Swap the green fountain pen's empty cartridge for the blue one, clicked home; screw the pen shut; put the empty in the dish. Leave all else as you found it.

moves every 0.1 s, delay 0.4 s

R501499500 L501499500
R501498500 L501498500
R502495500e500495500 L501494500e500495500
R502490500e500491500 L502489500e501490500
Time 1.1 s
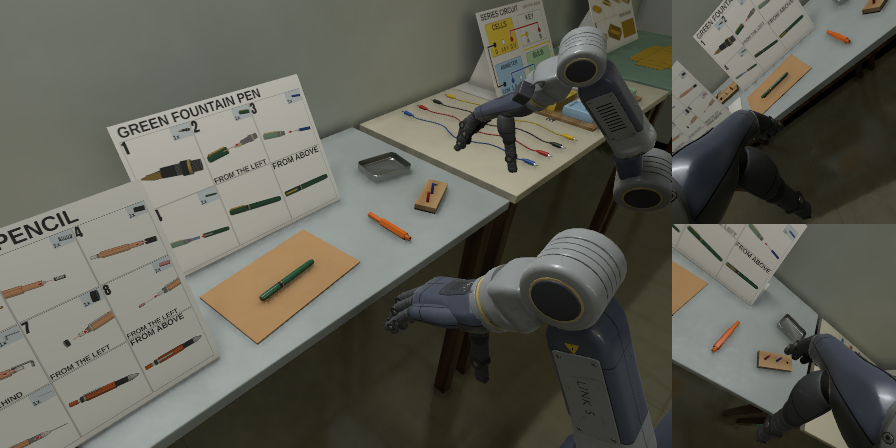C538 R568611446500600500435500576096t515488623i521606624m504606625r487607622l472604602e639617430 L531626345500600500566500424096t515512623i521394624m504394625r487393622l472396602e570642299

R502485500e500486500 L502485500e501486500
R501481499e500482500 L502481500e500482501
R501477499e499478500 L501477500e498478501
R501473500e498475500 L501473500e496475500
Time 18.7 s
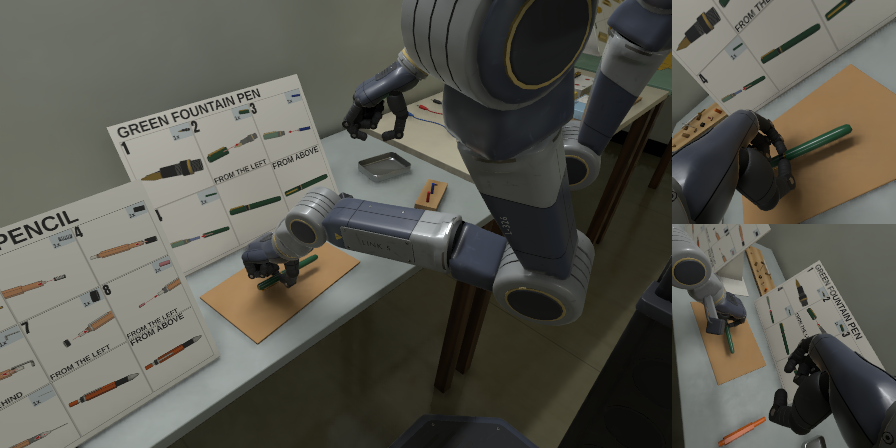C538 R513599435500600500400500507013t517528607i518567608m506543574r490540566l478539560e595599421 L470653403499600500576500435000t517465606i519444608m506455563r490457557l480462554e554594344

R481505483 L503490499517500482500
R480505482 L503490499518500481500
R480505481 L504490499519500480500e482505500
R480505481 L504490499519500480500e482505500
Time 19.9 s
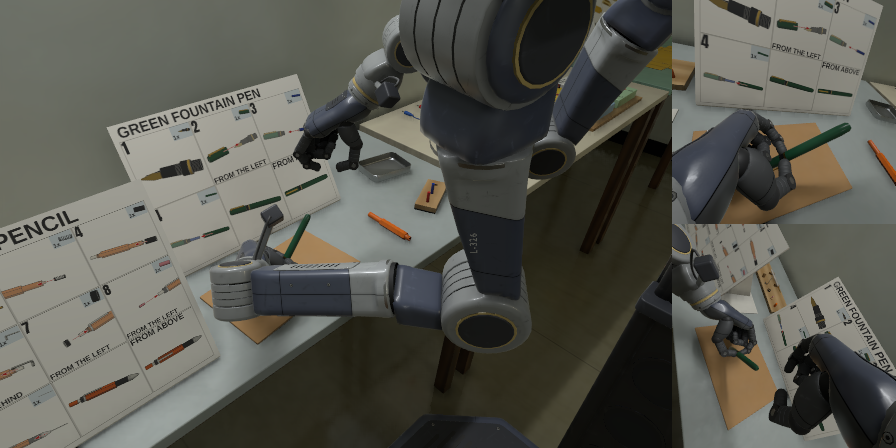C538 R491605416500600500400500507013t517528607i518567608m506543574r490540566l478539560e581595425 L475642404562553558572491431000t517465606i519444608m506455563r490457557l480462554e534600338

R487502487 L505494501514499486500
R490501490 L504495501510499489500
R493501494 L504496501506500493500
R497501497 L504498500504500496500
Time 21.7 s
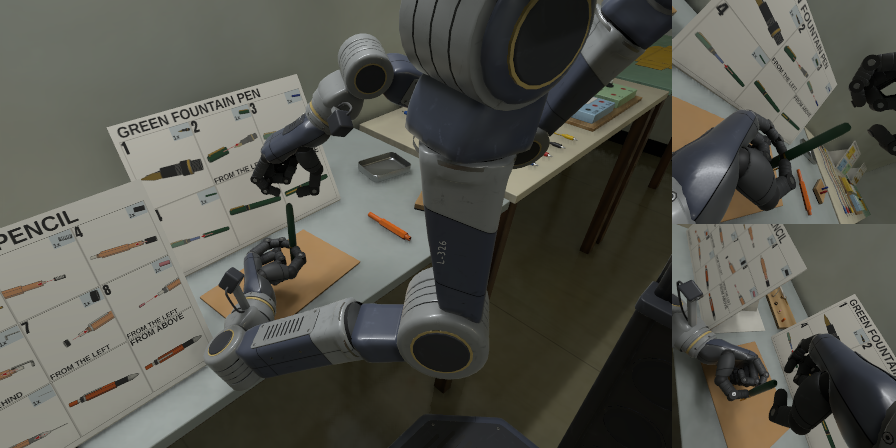C538 R477609405500600500400500507013t517528607i518567608m506543574r490540566l478539560e571591425 L479635405572495569568489428000t517465606i519444608m506455563r490457557l480462554e525601332

R502512499t500500501i500500501m500500501r500500501l501500501
R502508499t500501500i500498500r500501500l501500500
R501504500t500497501i500501501r500500501l500500501
Rt500498501
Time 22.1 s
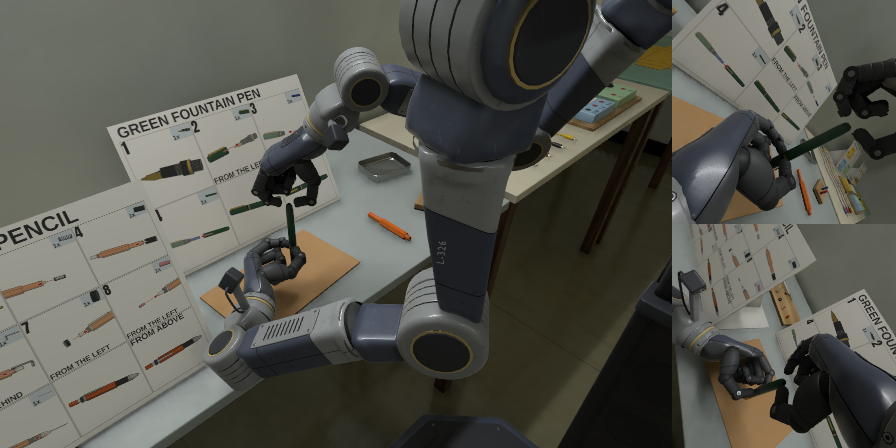C538 R477615404502600500400502507007t517531605i518564607m506543573r490540565l478539559e572592424 L479635405572495569568489428000t517465606i519444608m506455563r490457557l480462554e525601332

Ri500501501
hold
Rt500504500i500496500
R501499500t500505500i500495500
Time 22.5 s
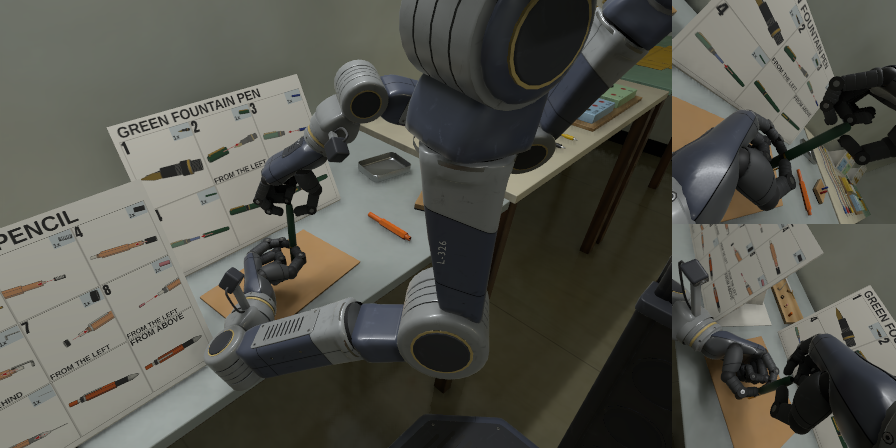C538 R477618404502600500400502507008t517530607i518564608m506543574r490540566l479539559e573592424 L479635405572495569568489428000t517465606i519444608m506455563r490457557l480462554e525601333

R501499501500499500500i500495500
R500500501i500495500
R500500501500499500500t500497500i500497500
R501499500500498500500t501504496i502494496m500500499r500500499l500500499
R501499500500496500500t502512492i503488492m500500497r500500497l500500497
R500499499500483500500t502519489i503485489
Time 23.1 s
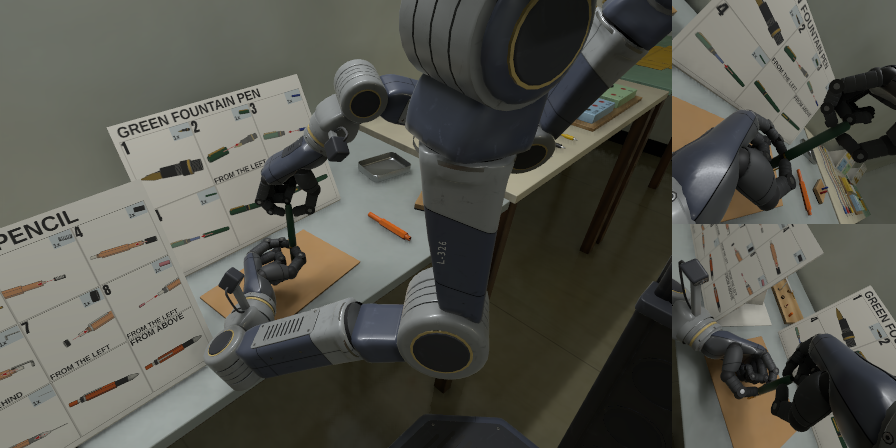C538 R477618404502600500400502506002t517534607i518559608m506543574r490540566l479539559e573592424 L479635405572495569568489428000t518465606i519444608m506455563r490457557l480462554e525601332

R500499499499469500500t501517491m500500497r500500497l501501497
R500500499499463500500t501518490i499483489m500500497r500500497l501501498
R501500500499461500500m500500497l501501498
R501499499499461500500m500500497r500500497l500500498 L501499500500501500500
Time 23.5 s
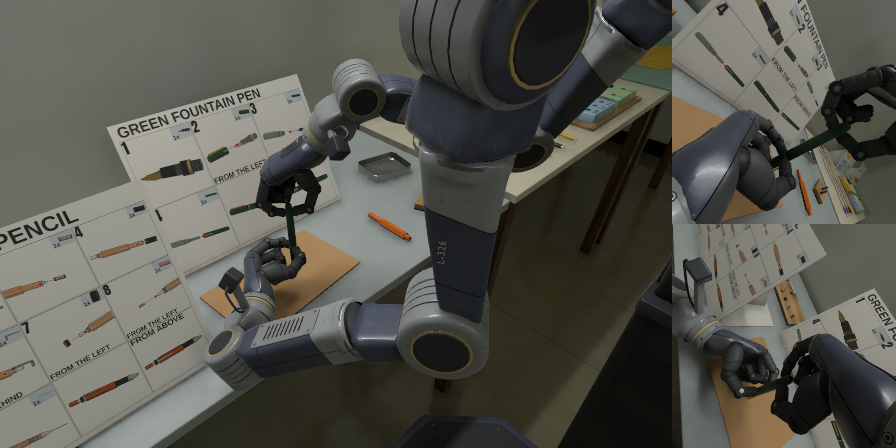C538 R477618404502600500400502499001t519534605i522557607m506543572r490540564l478539558e573592424 L479635405572495569568489428000t518465606i519444608m506455563r490457557l480462554e525601332

R501499498499461500500i503482488m500500497l500500498
R502500499499461500500m500500497r500501497l500500498
R502500499499461500500
R502500499499461500500m500501497l500501498
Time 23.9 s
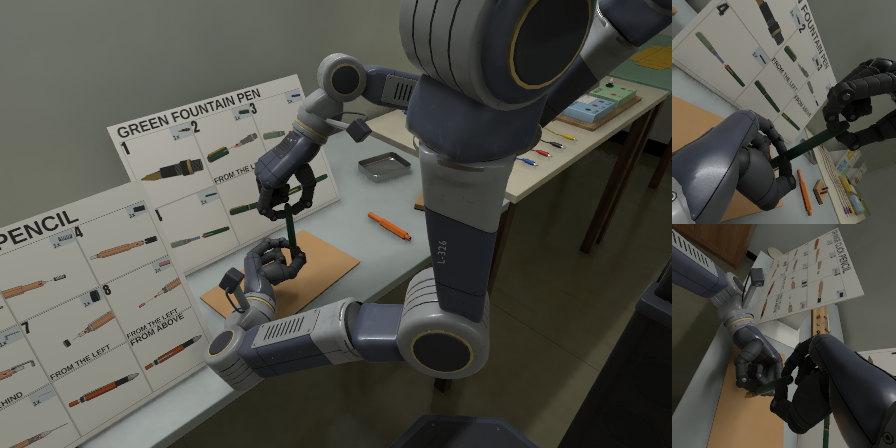C538 R476618404502600501415502447000t520535606i519557608m506543568r490540561l479541555e570588430 L479635406572495569568489428000t518465606i519444608m506455563r490457557l480462554e525601333

R502500499499461500500r499501498
R502500499499461500500
R502499499499464500500
R502499499499478500500m500501499r500502499
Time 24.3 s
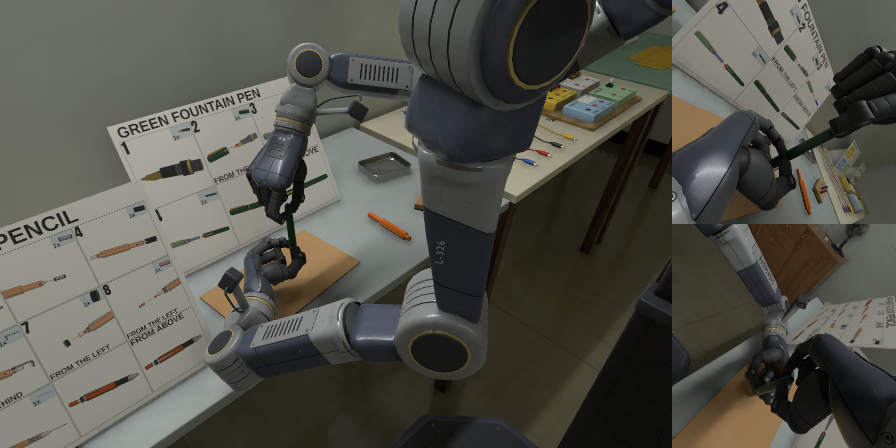C538 R476618403502600501459502409001t519535606i519557608m506543565r490541558l479541553e560580435 L479635406573495568568489427000t518465606i519444608m506455563r490457557l480462554e525601332

R502499499500492500500
hold
hold
hold
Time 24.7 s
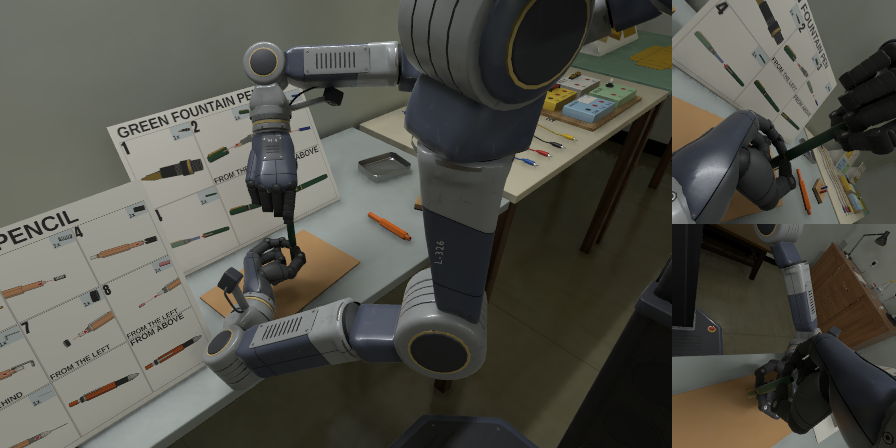C538 R476617403502600500513499401001t519535606i519557608m506545563r490542556l478541551e544565431 L479635405573494568568489427000t517465606i519444608m506455563r490457557l480462554e525601332

R501500500
Rt500510495i502490494
Rt500501500i500499500
Rt500498500i500501500
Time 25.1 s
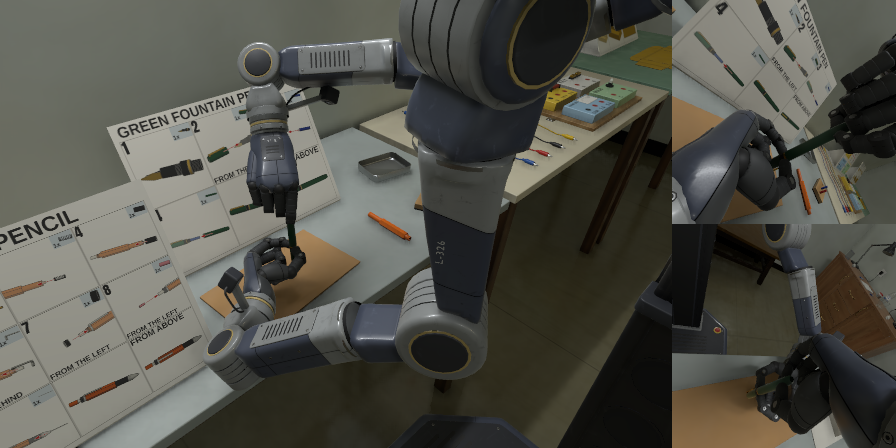C538 R477617403502600500514500401001t519535606i519557608m506545562r490543556l478541551e543564430 L479635406573495568568489427000t517465606i519444608m506455563r490457557l480462554e525601332

Rt500497500i499503500
Rt500496500i499504500
Rt500493501i499509500m500499503r500499502l500499502
Rt499493501i499507499m500498507r500496503l500499504
Rt499497499m500499508r500499505l500499503
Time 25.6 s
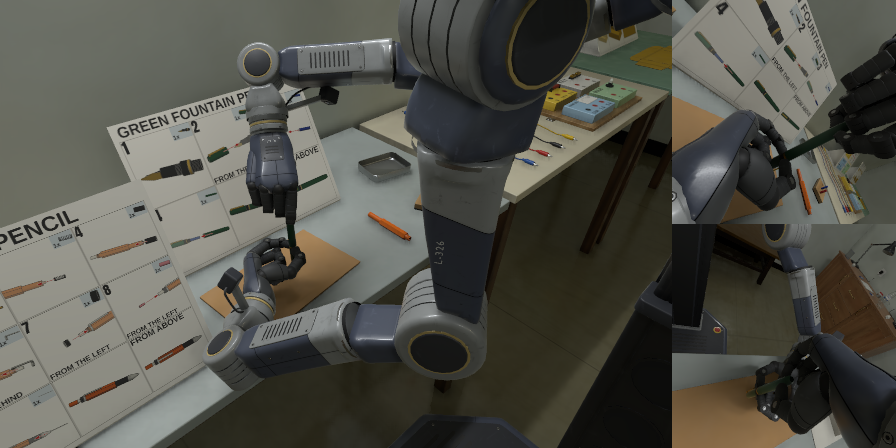C538 R476617403502600500514500401003t519534607i519558609m506545562r490543556l478541551e543564430 L479635405573495568568489427000t517465606i519444608m506455563r490457557l480462554e525601332

Rt499500499m500499507r500499503l501499505
Rm500500505r500501505
R502491500500504500500l501499504
R503477501501510500500m500500502r500501503
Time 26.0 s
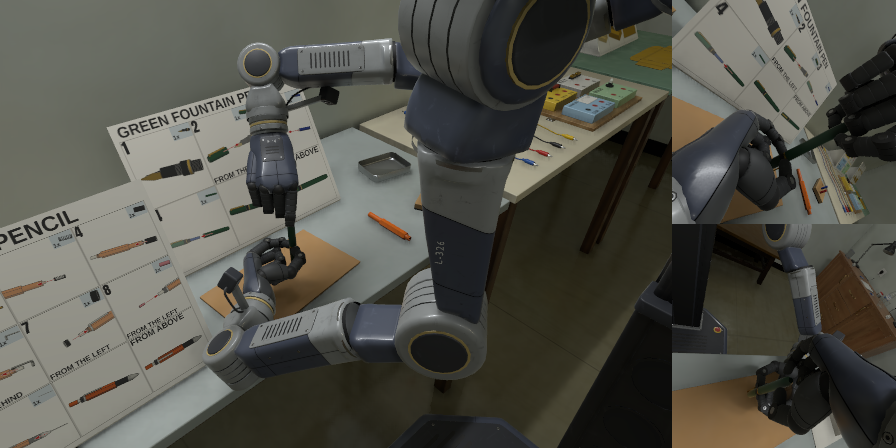C538 R476618403502600500514500401014t518526607i518566608m506544567r490541558l478540554e543564430 L479635405573495568568489427000t518465606i519444608m506455563r490457557l480462554e525601332

R503473501502520500500r500500502e516511517
R503479500502533500500l500500501
R502487500502542500500
R502493500501546501500r500499501
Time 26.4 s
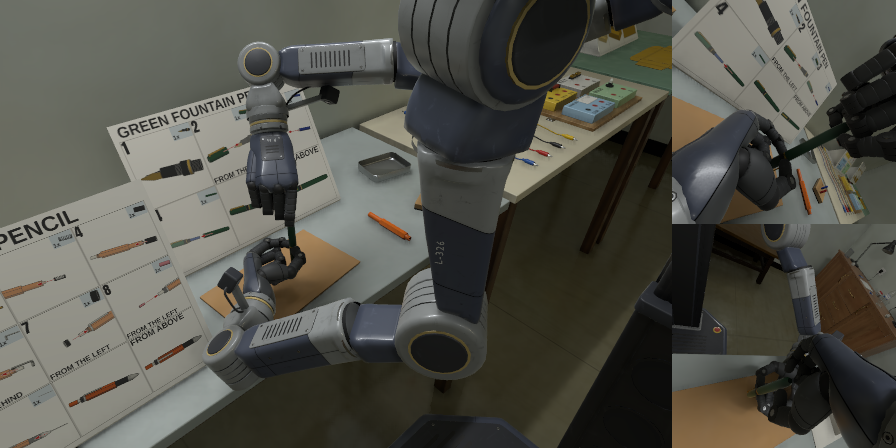C538 R476616403502600500512500401013t518527606i517567607m506543573r490541563l479539558e544565431 L479635405573495568568489427000t518465606i519444608m506455563r490457557l480462554e525601332

R501496499501546501500
R501497499501546501500
R501497499502546501500
R502498499502546501500
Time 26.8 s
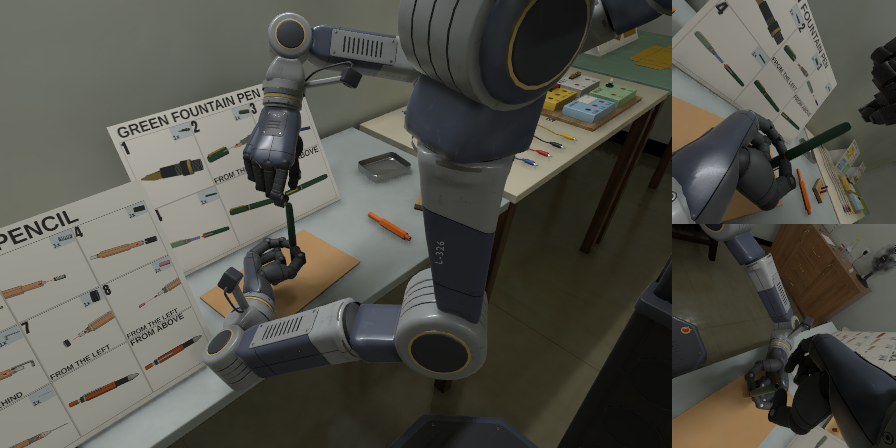C538 R477607403503600503468503405013t518527606i517567607m506543574r490541565l479539560e554573437 L479635406573495568568489427000t518465606i519444608m506455563r490457557l480462554e525601332

R502498498501541501500
R501499499501532501500
R501499499501521500500
hold
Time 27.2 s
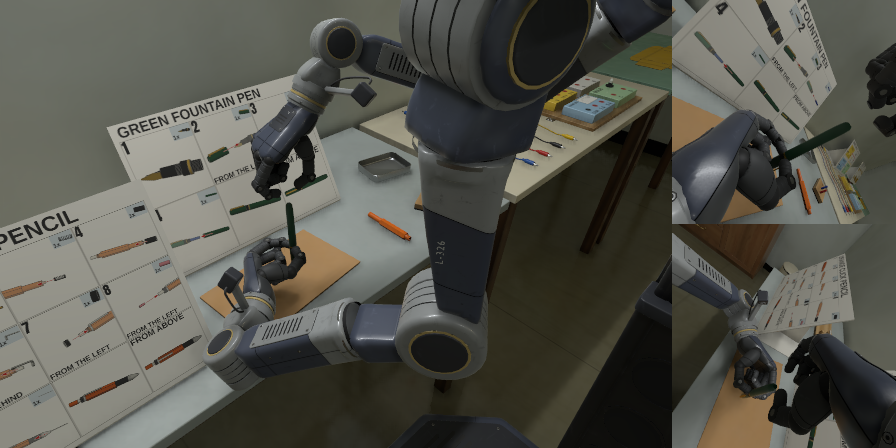C538 R477606404503600503414504448013t518527606i517567607m506543574r490540566l479539560e565584434 L479635405573495568568489427000t518465606i519444608m506455563r490457557l480462554e525601332

R501500500500502500500
hold
hold
hold
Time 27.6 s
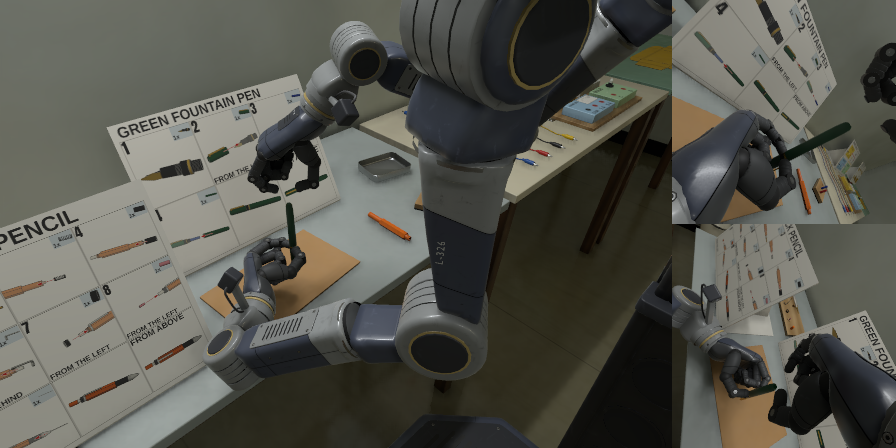C538 R477606403503600502400503495013t518527606i517567607m506543574r490540566l479539560e567587429 L479635405573495568568489427000t518465606i519444608m506455563r490457557l480462554e525601332

hold
R502500499
hold
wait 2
Rt500500501i500501502m500500501
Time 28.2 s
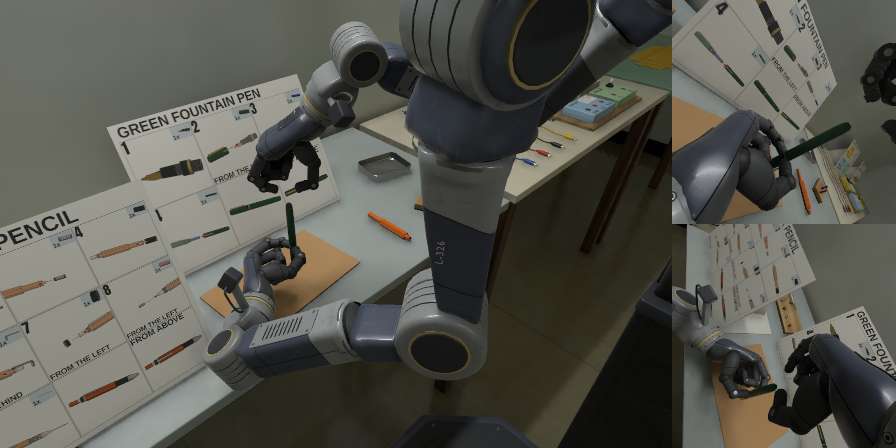C538 R477606403503600502400503497013t518527606i517567607m506543574r490540566l479539560e567587429 L479635405573495568568489427000t518465606i519444608m506455563r490457557l480462554e525601332

Rt500494509i499509511m499501512
Rt500480517i500523517m498510532
Rt500470516i503533514m499538547
Rt499471509i506527506m501560538
Rt498479501i506512500m502546519
Rt498489498i504505499m502527502
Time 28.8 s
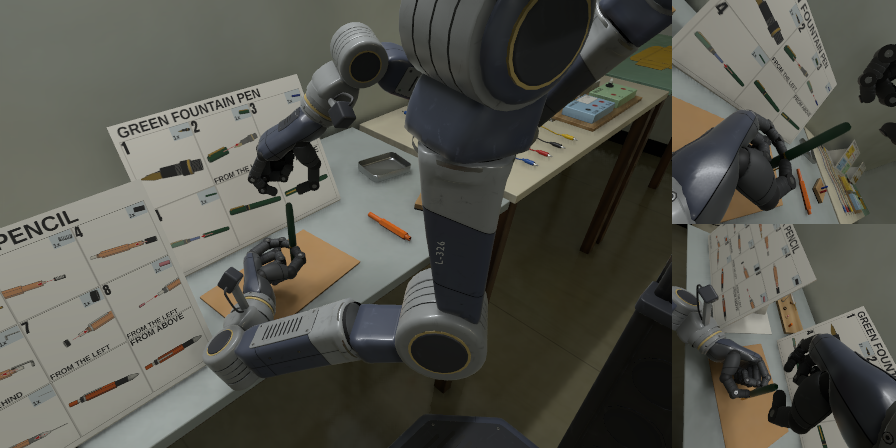C538 R477606403503600502400503497019t518524611i517573615m506543581r490540566l479539560e567588429 L479635406573495568568489427000t518465606i519444608m506455563r490457557l480462554e525601332

Rm500511499
hold
R502499500500501500500t499505501i501499500m500496500
R502500500501510500500t499516501i500489500m500487500
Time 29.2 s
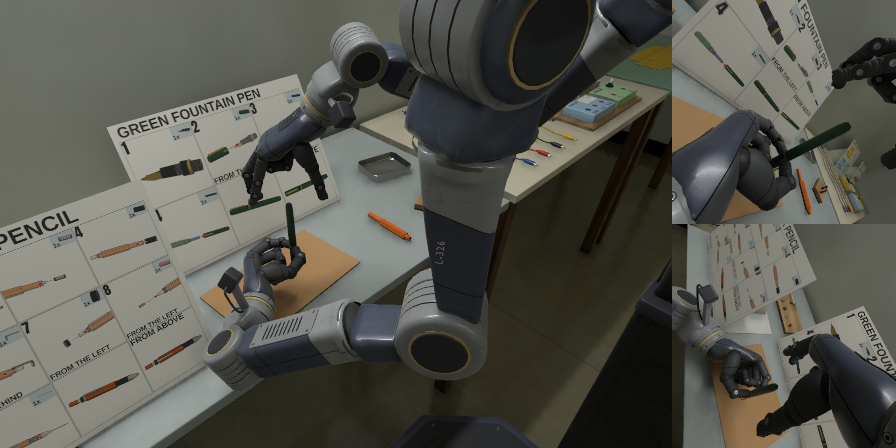C538 R477606403503600502400503497094t516491624i522601626m506598626r490540566l479539560e567588429 L479635405573495568568489427000t518465606i519444608m506455563r490457557l480462554e525601332

R502501500501522501500t499517501i500489500
R501502499501534501500t500513500m500487500
R501502499502543501500t500513500i500491499m500488500
R501502499502547501500t500514500i500488500m500488500e477490482
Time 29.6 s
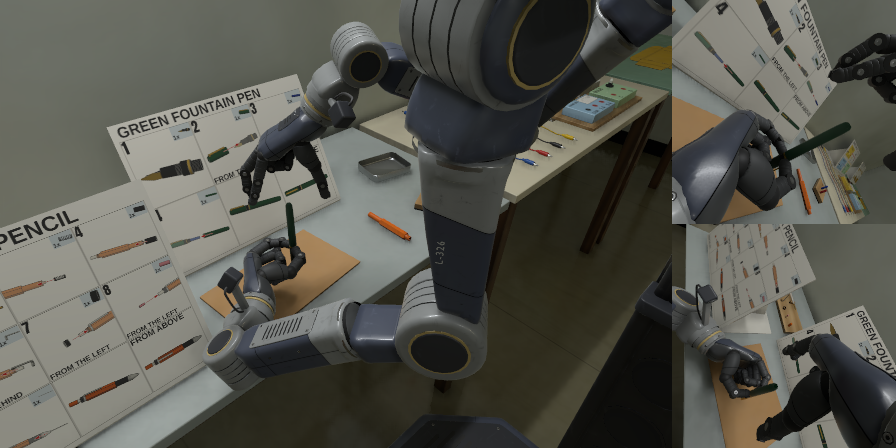C538 R477606403503600502400503499096t515491623i524601626m506602625r490540566l479539560e567588429 L479635406573495568568489427000t518465606i519444608m506455563r490457557l480462554e525601332

R501503499502548501500t500515500i500488500m500488500
R501505500502548501500t500511500i500488500m500488500
R501508500502548501500t500509500i500488500m500488500
R502512500502544501500t500508500i500488500m500489500
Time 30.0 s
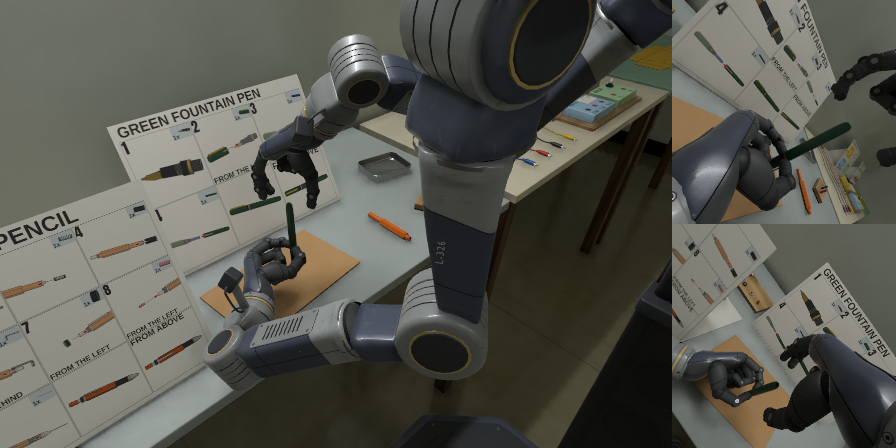C538 R477607403503600502414502551062t515510624i523588625m506585625r490540566l479539560e564588423 L479635405573495568568489427000t518465606i519444608m506455563r490457557l480462554e525601332

R502516500502538501500t500502500i500490500m500495500
R502514500501528501500t500502500i500495500m500496500
R502509500501518501500i500499500m500499500
R502504501500509500500t501509498i500497499m500495499r500500499l500500499
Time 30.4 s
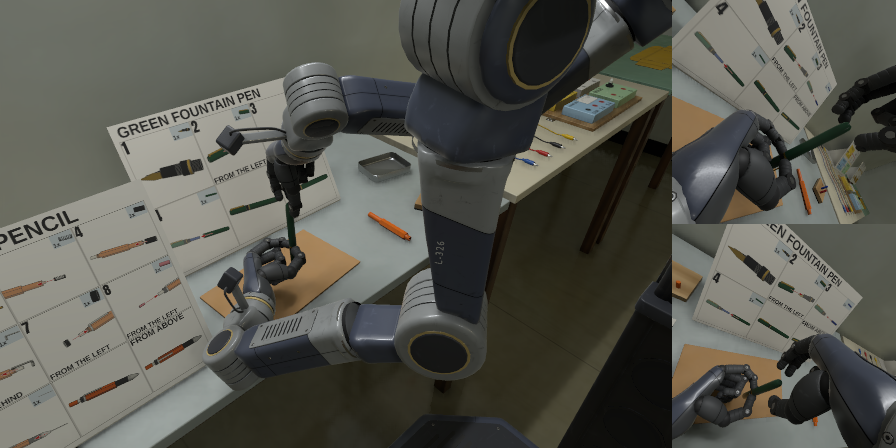C538 R477610403504600502469499595032t515524624i523572625m506570625r490540566l479539560e553581413 L479635405573495568568489427000t518465606i519444608m506455563r490457557l480462554e525601332

Rt500501500i500499500m501500500r500500501l501500500
Rt501507498i500495499m500496499r500500499l500500499
Rt500498501i500500501m500501501r500500501l500500501
Rt500502500i500499500m500498500r500500499l500500499
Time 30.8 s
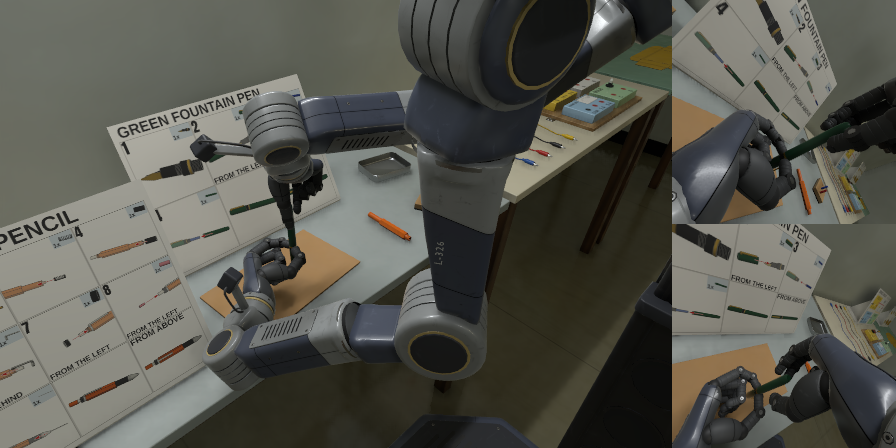C538 R478616403504600503506497600024t515527624i523566625m506565625r490540566l479539560e547576404 L479635405573495568568489427000t518465606i519444608m506455563r490457557l480462554e525601332

Rt499501501i500497500m500496500r500500501l500500501
R501499501500499500500t500503501i500495500m500495500
Rt500503500m500496500
R501500501500499500500t500504500i500496500m500496500
Rt500505500i500495500m500495500
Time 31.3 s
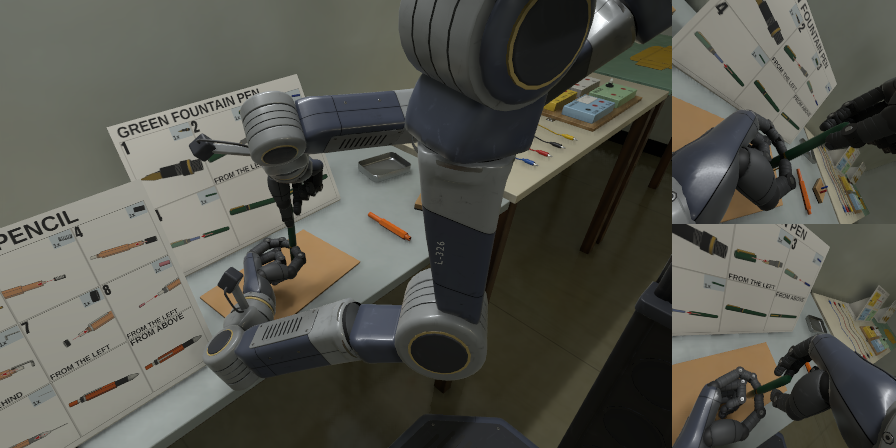C538 R478616404504600502507498600017t515531624i523563625m506563625r490540565l479539559e546575404 L479635405573495568568489427000t518465606i519444608m506455563r490457557l480462554e525601332

R502500500500497500500i500495500
R502500500499480500500t500499500i500500499m500498500
R502500500498459500500t500505498i499498499m500499499r500500499l501500499
R502500500498448499500t501510496i499496498m500498498r500500497l501500497e533526533
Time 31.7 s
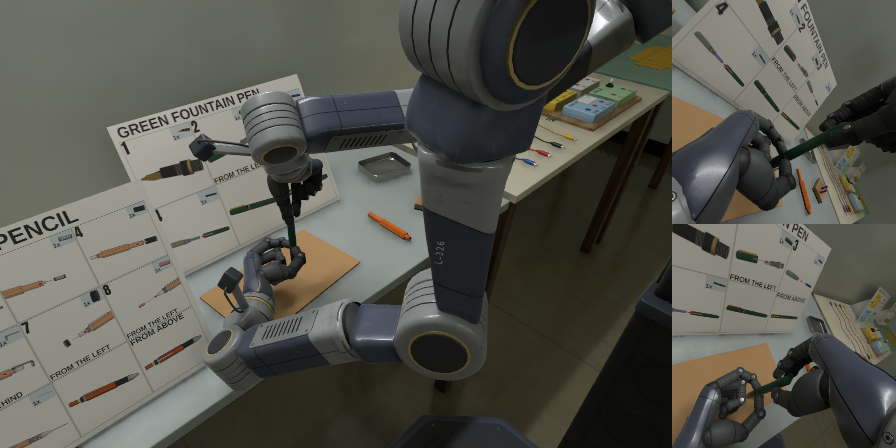C538 R478616404504600502505498600008t515535624i524558625m506557625r490540566l478539560e546576404 L479635405573495568568489427000t518465606i519444608m506455563r490457557l480462554e525601332

R502500500498445499500t501513496i499494498m500497498
R502500500498445499500i499493497r500500497l501500497
R502500499498445499500r500500497l501500497
R501500500498445499500r500500497
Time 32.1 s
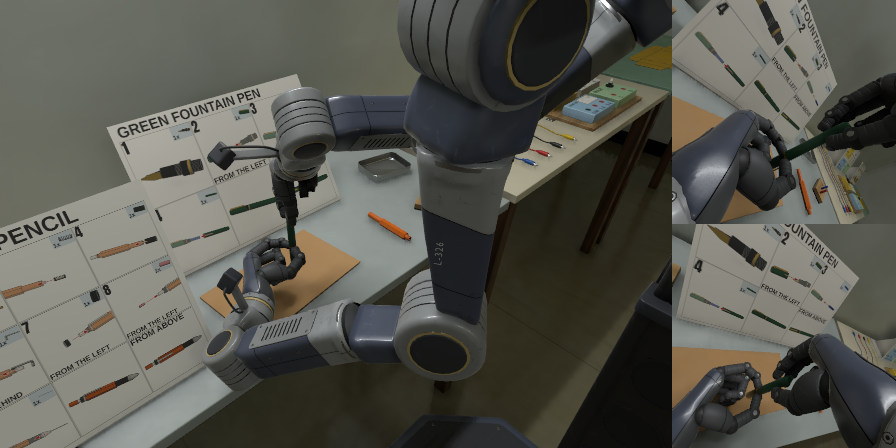C538 R477616404504600502465500594006t515535624i524557626m506555625r490540566l479539560e552581410 L479635405573495568568489427000t518465606i519444608m506455563r490457557l480462554e525601332

R501499500498445499500i498493498r500500497l500500498e517502524
R501499501498445499500r500500497l500500498
R501499501497445499500
R501500501497444499500r500501498l500501498
